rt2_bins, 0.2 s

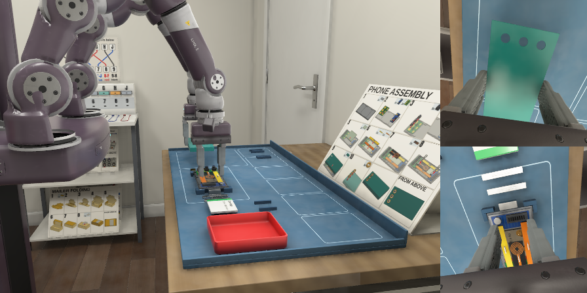R 409 -62 61, 0 -1 -100, -100 1 0, 40. L 415 227 77, 0 0 -100, 100 -1 0, 75. Base. Camera 274 -927 324, 18 96 -22, 98 -18 -1

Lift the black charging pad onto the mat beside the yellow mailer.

0 128 145 127 129 128 128 179 128 128 128 128 128 128 78 128 128 128
